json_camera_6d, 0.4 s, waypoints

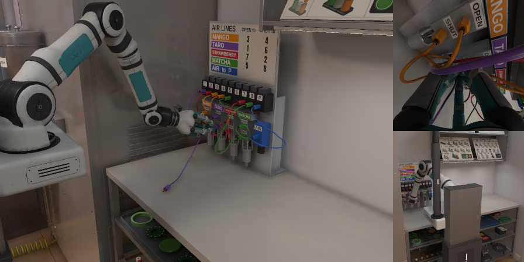R 53 -17 1451, 88 18 44, 44 5 -90, 8, tips 0 -9 147, 9 -1 147, 7 11 149, -7 12 149, -12 -3 148. Base. Camera 594, 0 -95 -32
{"arm": {"position": [0.053, -0.017, 1.451], "rotation": [0.187, -0.982, 0.031, 0.435, 0.054, -0.899], "gripper": 0.008, "thumb": [0.000, -0.009, 0.147], "index": [0.009, -0.001, 0.147], "middle": [0.007, 0.011, 0.149], "ring": [-0.007, 0.012, 0.149], "little": [-0.012, -0.003, 0.148]}, "base": [0.000, 0.000, 0.000]}

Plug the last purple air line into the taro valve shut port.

{"arm": {"position": [0.065, -0.021, 1.458], "rotation": [0.206, -0.978, 0.034, 0.430, 0.059, -0.901], "gripper": 0.000, "thumb": [0.000, 0.001, 0.141], "index": [0.000, 0.000, 0.142], "middle": [0.004, 0.005, 0.146], "ring": [0.000, 0.000, 0.142], "little": [-0.001, 0.000, 0.143]}, "base": [0.000, 0.000, 0.000]}
